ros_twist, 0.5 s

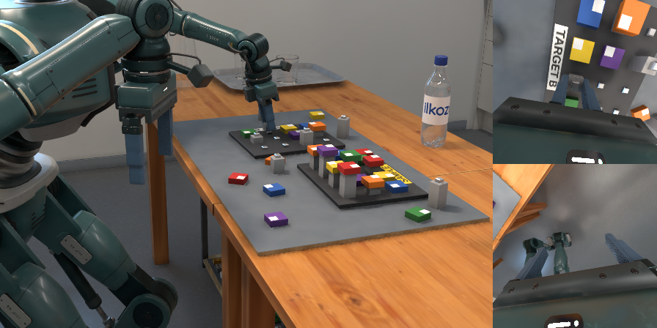R 355 -324 974, 0 0 -100, 0 -100 0, 110. L 381 479 788, 18 11 -98, 52 -85 0, 25. Base. Camera 678 -1183 1308, -20 92 -35, 98 21 0

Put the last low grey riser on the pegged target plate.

right_twist: {linear: {x: 0.000, y: 0.000, z: 0.000}, angular: {x: 0.00, y: 0.00, z: 0.00}}
right_gripper: {position: 0.110}
left_twist: {linear: {x: 0.001, y: 0.000, z: -0.018}, angular: {x: 0.00, y: 0.00, z: 0.00}}
left_gripper: {position: 0.017}
cmd_vel: {linear: {x: 0.000, y: 0.000}, angular: {z: 0.000}}
